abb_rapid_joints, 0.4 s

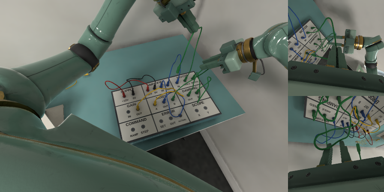R joints 73 29 -65 88 110 -79 -10, 550 -33 241, 9 62 -78, -99 14 -1, 21. L joints 62 20 -27 104 108 -113 -95, 535 55 373, 26 -69 -68, -24 -73 64, 3. Torso joints 318. Base. Head 26 60. Camera 134 29 606, 45 21 -87, 43 -90 0
T_ROB_R: MoveAbsJ [73.4,29.3,-65.2,88.2,110.0,-78.7,-10.1], vmax, fine, tool0;
T_ROB_R: g_MoveTo 20.6;
T_ROB_L: MoveAbsJ [61.9,19.7,-27.2,103.5,107.5,-113.5,-95.4], vmax, fine, tool0;
T_ROB_L: g_MoveTo 2.6;
Set_torso [317.6];
Set_base [0.0,0.0,0.0];
Set_head [25.7,60.3];

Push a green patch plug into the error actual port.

T_ROB_R: MoveAbsJ [78.2,31.2,-67.6,102.7,109.6,-80.6,6.1], vmax, fine, tool0;
T_ROB_L: MoveAbsJ [62.0,19.7,-27.2,103.5,107.5,-113.5,-95.4], vmax, fine, tool0;
T_ROB_L: g_MoveTo 0.3;
Set_base [0.1,-0.2,0.0];
Set_head [25.6,60.3];
